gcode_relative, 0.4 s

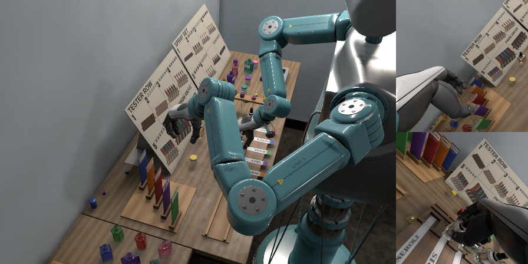R 361 -32 78, 1 0 -100, 100 4 1, 20, tips 16 29 124, 24 65 126, 7 64 126. L 464 232 318, 0 0 -100, -99 17 0, 42, tips 15 -18 124, 24 -75 126, 6 -75 125. Base. Camera 148 934 1030, 27 -69 -67, -93 -36 0

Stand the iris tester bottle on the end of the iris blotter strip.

T1 G91 G1 X0.1 Y0.0 Z-3.7 A0.0 B0.0 C0.0 S13.0
T1 M100 (thumb) -3.4 -21.0 7.0
T1 M100 (index) 1.7 9.8 3.1
T1 M100 (middle) 1.0 9.8 4.1
